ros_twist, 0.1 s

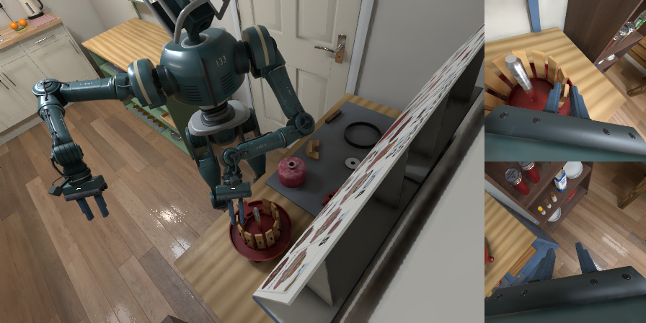R 407 -469 1059, 49 -6 -87, -13 -99 0, 40. L 530 -49 957, 76 -18 -62, -23 -97 0, 19. Base. Camera 924 -15 1701, -64 5 -76, 26 95 -16

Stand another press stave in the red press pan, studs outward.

right_twist: {linear: {x: 0.000, y: 0.000, z: 0.000}, angular: {x: 0.00, y: 0.00, z: 0.00}}
right_gripper: {position: 0.040}
left_twist: {linear: {x: 0.004, y: 0.002, z: 0.040}, angular: {x: 0.00, y: 0.00, z: 0.00}}
left_gripper: {position: 0.024}
cmd_vel: {linear: {x: 0.000, y: 0.000}, angular: {z: 0.00}}
